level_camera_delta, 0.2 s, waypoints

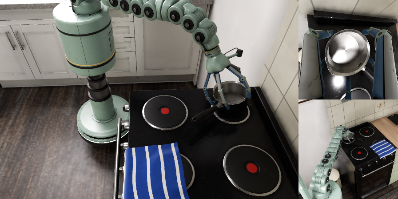R 327 719 693, 44 83 -34, -79 17 -59, 137, tips 0 -76 191, 74 -24 192, 43 60 192, -44 60 192, -74 -24 192. Camera 1698, -1 73 69, 100 1 0

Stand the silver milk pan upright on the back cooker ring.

R500500500500500500530t500484500i520494499m511515500r490514500l483494500
